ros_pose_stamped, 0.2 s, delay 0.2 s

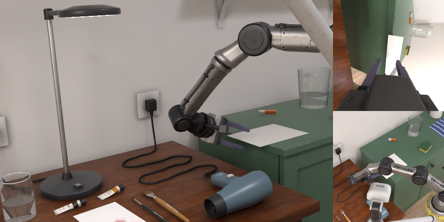R 465 84 9, -1 -91 -42, 0 -42 91, 44. Camera -466 920 399, 83 -51 -23, -54 -84 -5
pose: {position: {x: 0.4648, y: 0.0840, z: 0.0095}, orientation: {x: 0.844, y: -0.004, z: -0.002, w: 0.537}}
gripper: {position: 0.0442}

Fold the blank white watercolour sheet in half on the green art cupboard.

pose: {position: {x: 0.4644, y: 0.0711, z: 0.0072}, orientation: {x: 0.844, y: -0.004, z: -0.002, w: 0.537}}
